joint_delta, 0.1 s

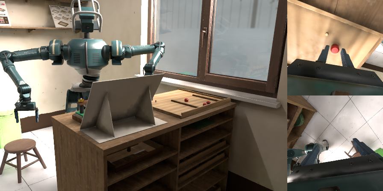R joints 51 83 -94 118 -118 55 -136, 281 -380 683, 0 0 -100, 0 -100 0, 110. L joints 47 102 -71 128 -98 67 -22, 272 422 815, 0 0 -100, -77 -63 0, 38. Torso joints 331. Base. Camera 1866 144 1244, -96 14 -25, 15 99 2

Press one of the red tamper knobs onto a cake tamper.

L490491490494485485506499
